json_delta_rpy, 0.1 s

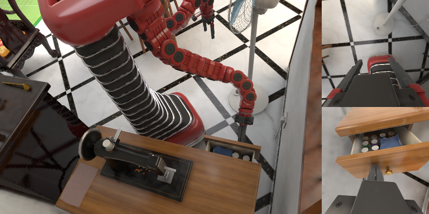R 264 -612 657, -58 -58 -57, -58 79 -21, 2. L 500 62 773, 0 0 -100, 0 -100 0, 80. Camera -41 -1014 1811, 3 58 -81, 88 -40 -26

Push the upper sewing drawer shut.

{"right": {"position": {"x": -4.8, "y": -4.7, "z": 1.0}, "grip": 0.07}}
